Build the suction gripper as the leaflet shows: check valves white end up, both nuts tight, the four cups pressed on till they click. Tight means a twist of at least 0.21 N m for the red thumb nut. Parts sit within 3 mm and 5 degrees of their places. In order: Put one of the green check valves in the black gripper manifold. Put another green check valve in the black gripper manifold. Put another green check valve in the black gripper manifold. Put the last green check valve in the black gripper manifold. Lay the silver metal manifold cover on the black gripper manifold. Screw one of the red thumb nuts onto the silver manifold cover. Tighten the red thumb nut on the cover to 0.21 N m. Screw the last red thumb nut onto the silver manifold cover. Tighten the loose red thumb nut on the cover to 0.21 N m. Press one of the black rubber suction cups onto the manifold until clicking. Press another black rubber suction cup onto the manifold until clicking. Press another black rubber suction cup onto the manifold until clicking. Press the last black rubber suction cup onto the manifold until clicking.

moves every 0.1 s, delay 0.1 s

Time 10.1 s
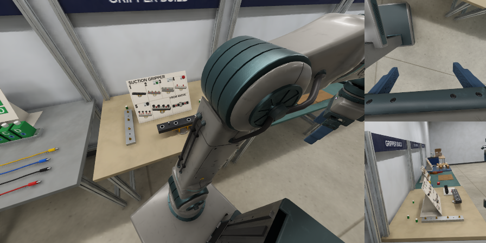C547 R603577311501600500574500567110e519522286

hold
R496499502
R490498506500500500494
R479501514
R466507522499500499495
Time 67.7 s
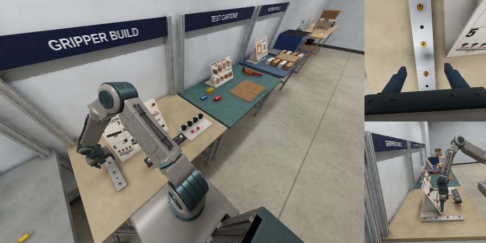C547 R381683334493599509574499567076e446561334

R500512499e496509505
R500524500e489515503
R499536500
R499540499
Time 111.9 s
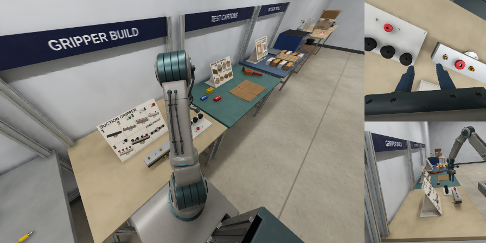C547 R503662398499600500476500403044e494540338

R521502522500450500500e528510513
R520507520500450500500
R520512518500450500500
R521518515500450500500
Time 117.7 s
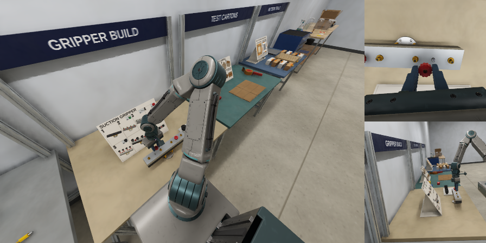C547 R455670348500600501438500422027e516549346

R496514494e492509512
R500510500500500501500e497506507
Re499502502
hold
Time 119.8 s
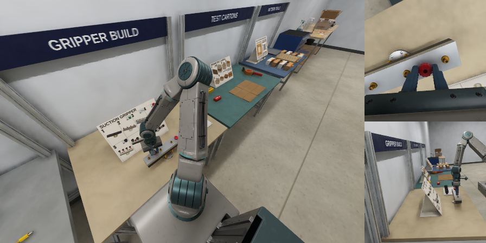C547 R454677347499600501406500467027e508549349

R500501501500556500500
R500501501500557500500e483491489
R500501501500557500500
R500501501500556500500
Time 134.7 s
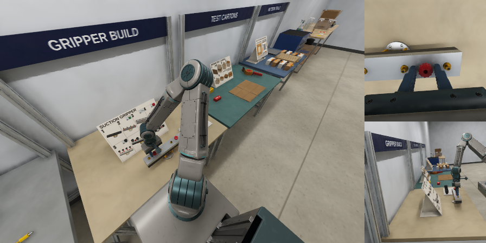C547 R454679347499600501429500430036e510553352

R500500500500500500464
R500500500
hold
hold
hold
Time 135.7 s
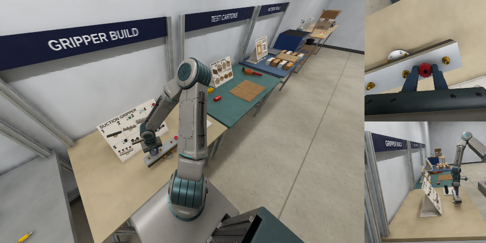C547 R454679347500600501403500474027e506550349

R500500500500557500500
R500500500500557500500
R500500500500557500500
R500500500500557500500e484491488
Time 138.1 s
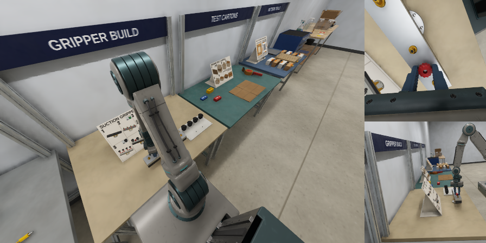C547 R454679347499600500517500401027e469537323

R500500500500556500500
R500500500500556500500
R500500500500557500500
R500500500500553500514
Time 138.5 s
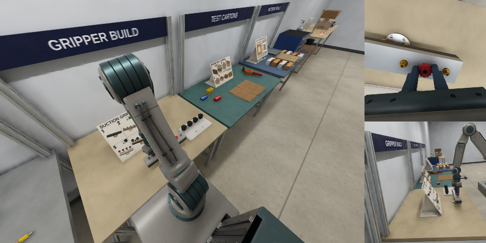C547 R454679347499600501440500420027e464538319

R500500500500534500509
R500500500500513500500
hold
R501500500500496500500
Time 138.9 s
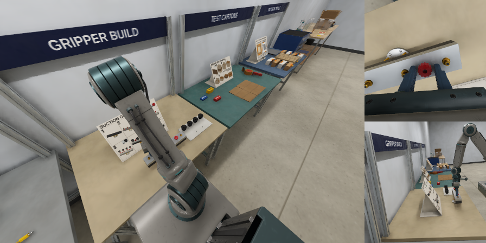C547 R454679347499600501413500451036e460538316

R501500500500477500500e509499507
R500500500500456500500
R500500500500445500500
R500500499500443500500
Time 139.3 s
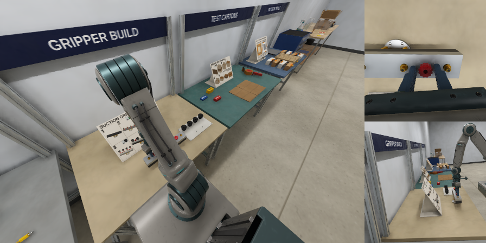C547 R454679347499600501449500414036e464538319

R500500499500443500500
R500500500500444500500
R500500500499444500500
R500500500499443500500
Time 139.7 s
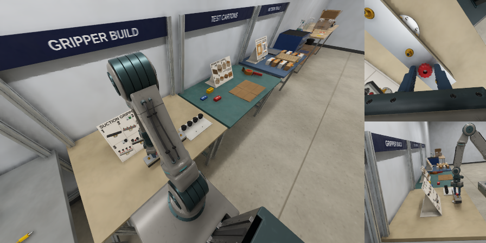C547 R454679346499600500517500402036e468537322

R500500500500443500500e515500511
R500499500500444500500
R500499500500444500500
R500500500500444500500
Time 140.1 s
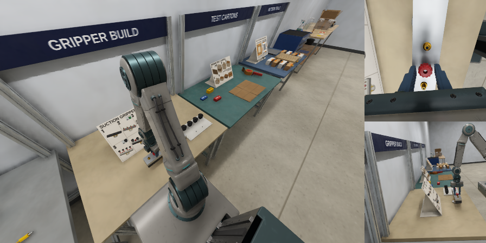C547 R454679347500600499584500445036e473537326

R500501500500444500500
R500500500500444500500
R500500500500443500500
R501500500500443500500
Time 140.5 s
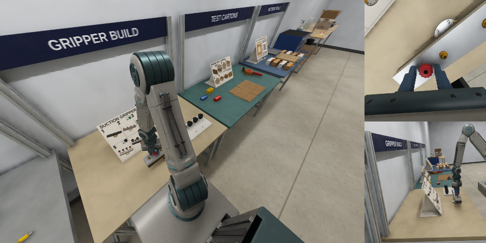C547 R454679347500600500597500524036e478538329

R501500500499444500500e518504514
R500500500500444500500
R500500501500444500500e518506514
R500500500500443500500
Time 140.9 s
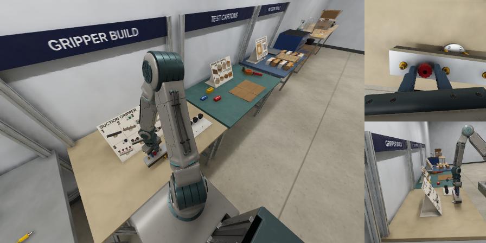C547 R454679347501600500540500592036e487540336

R501500500500443500500
R501500500500443500500
R500500500500444500500e519509514
R499500500500444500500
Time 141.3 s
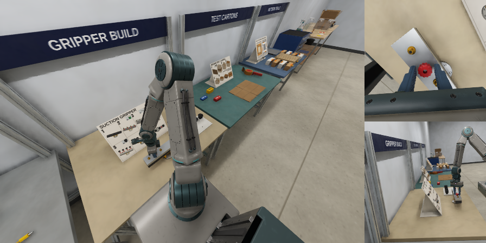C547 R454679347501600500470500595036e492542340

R500500500500444500500
R500500500500443500500
R500500500500443500500e519511513
R500500500500443500500
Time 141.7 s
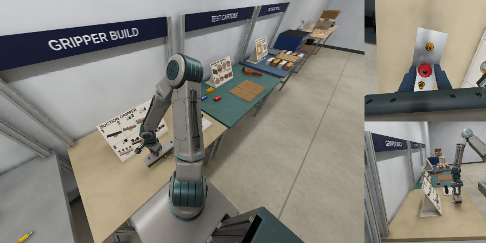C547 R454679347501600501410500543036e500546345

R500500500500443500500
R500500499500443500500
R500500500500444500500e517513511
R500501500500447500500
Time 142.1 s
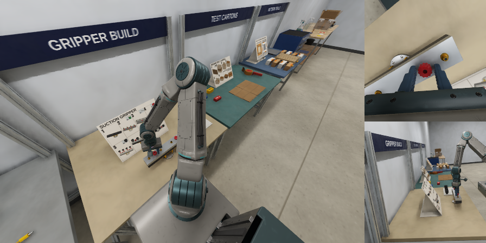C547 R454679347500600501407500464036e506550349

R500501500500466501500
R500500500500486500500
R500499500500498500500
R500500500500500500464
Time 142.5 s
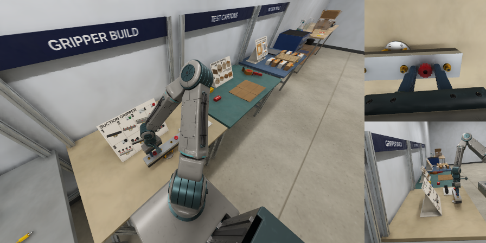C547 R454679347499600501429500430036e511553352

hold
hold
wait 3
R500500500500523500500
R500500500500546500500
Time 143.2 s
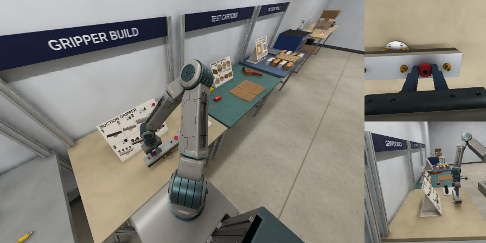C547 R454679347499600501427500432027e510553351

R500500500500557500500e487489491
R500500500500557500500
R500500500500557500500
R500500500500557500500
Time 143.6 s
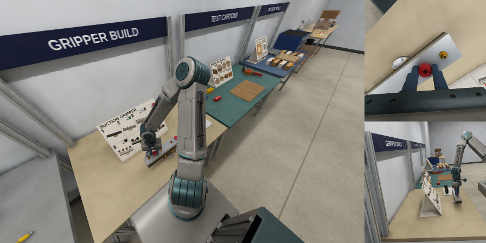C547 R454679347500600501400500504027e503548347

R500500500500557500500
R500500500500557500500e485491489
R499500500500557500500
R499500500500557500500
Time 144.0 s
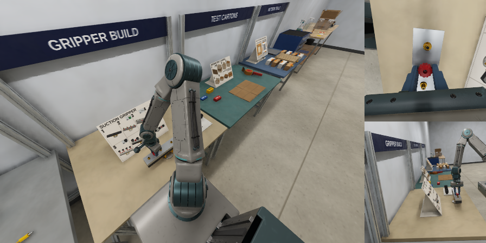C547 R454679347501600501428500569027e498545344

R499500500500556500500
R499500500500556500500
R499500500500557500500
R499500500500557500500
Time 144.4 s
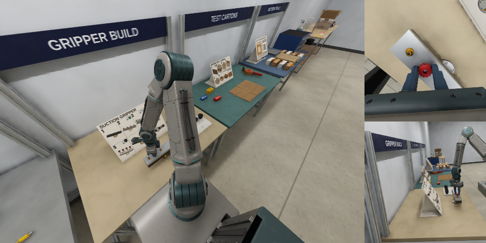C547 R454679347501600500500500600027e490541339

R499500500500557500500e485495490
R499500500500557500500
R499500500500557500500
R499500500500557500500
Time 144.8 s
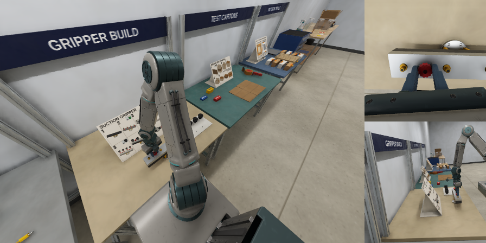C547 R454679347501600499580500560027e482539333

R499500501500557500500
R500500501500556500500
R500500501500556500500
R500500501500557500500
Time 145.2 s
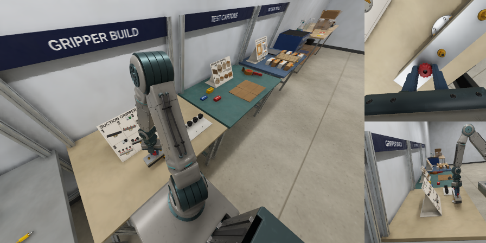C547 R454679347500600499599500483027e476538328

R500500500500557500500
R500500500500557500500e490500492
R500500500500557500500
R500500500500556500500
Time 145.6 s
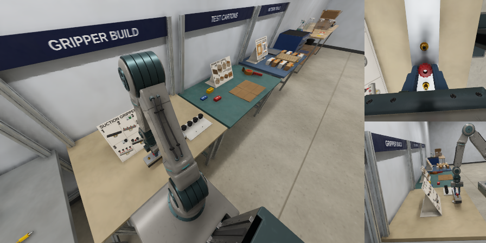C547 R454679346499600499563500422027e472537325

R500500500500556500500
R500500500500556500500
R500500500500557500500
R501500500500557500500e489501492
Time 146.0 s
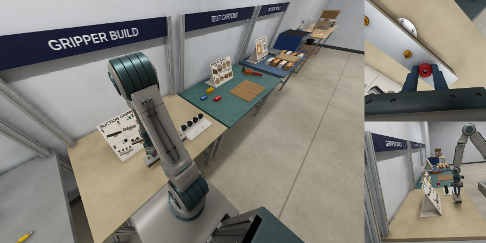C547 R454679347499600500487500401027e467538322

R500500500500556500500
R500500500500553500500
R500500500500535500500
hold
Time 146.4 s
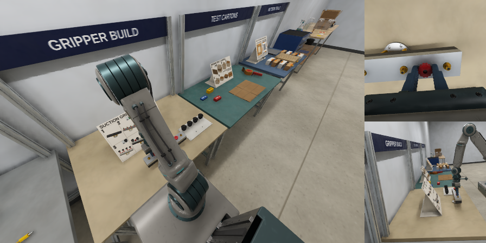C547 R454679347499600501416499446027e462538318

hold
hold
R501500499500513499500e491502494
R501500499500523499500e485503489
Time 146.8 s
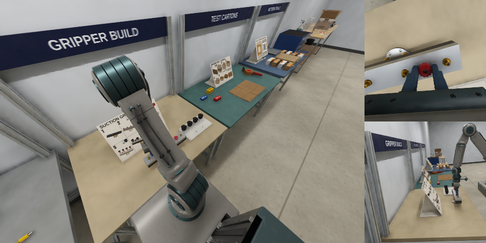C547 R454679347499600501411500454027e460538317

R500500500500519500500
hold
hold
R500500500500501500515
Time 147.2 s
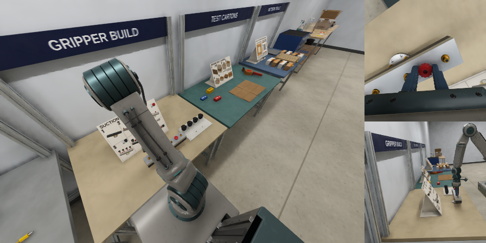C547 R454679347500600501405500469027e458539315

R500500500500501500509
hold
hold
hold
hold
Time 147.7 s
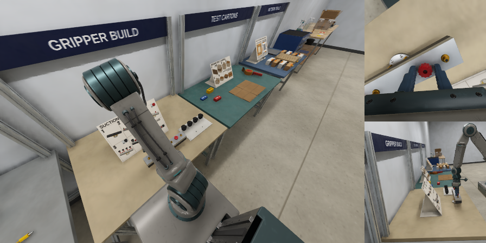C547 R454679347500600501405500469036e458539315

R500492500e497497487
R501484502500499500500e497494479
R507482511500495500500
R516487523500488500505
R522493534500473500500
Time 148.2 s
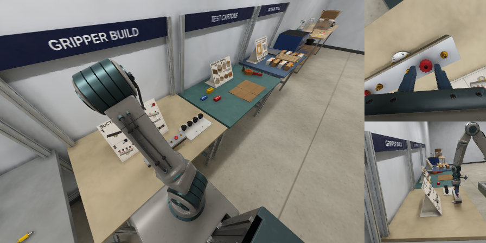C547 R455674349499600501406500467036e458537310

R524496538500458500505
R527499540500451500500
R530500544500451500503
R532500547500452500500
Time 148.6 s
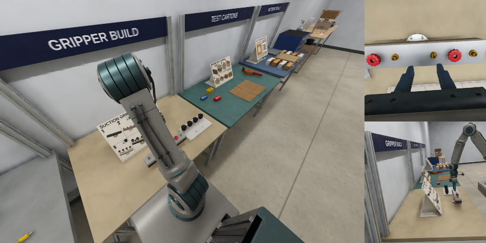C547 R467672365499600500441500419048e469538324

R532500547500453500504
R532500547500453500500
R532501548500453500503
R532501548501452500500
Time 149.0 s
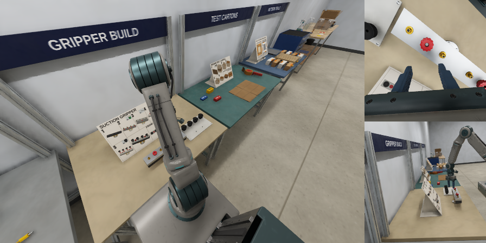C547 R480672385499600499506499400055e481542337

R532500547501452500504
R531501545500452500500
R529504543500452500503e536518525
R525507538500456500500
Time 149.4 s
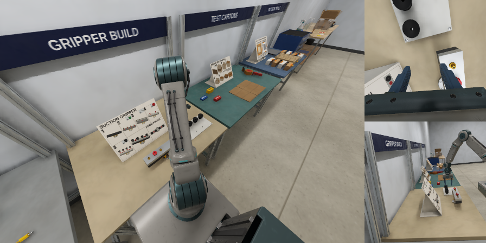C547 R493673404500600499568499427062e495549348

R522512533501464500500
R516525524501479500500
R511537516500492500500
R505536508
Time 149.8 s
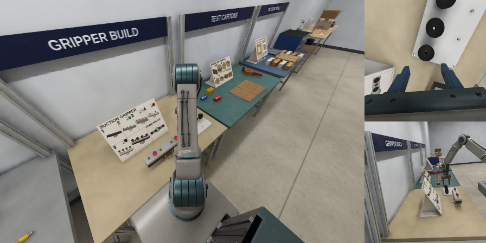C547 R501678416500600499592500461062e502556355

R501526503
R500512499
R500504499
hold
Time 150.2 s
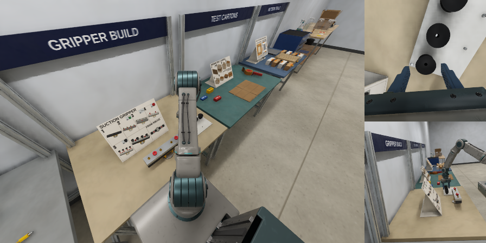C547 R502689417500600499592499462062e503564361

hold
R499506499
R499512498
R500519498
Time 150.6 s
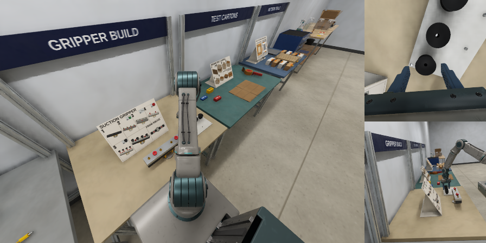C547 R502691417500600499592500462062e503565361

R500520498
R500518498
R499513500
R500507500
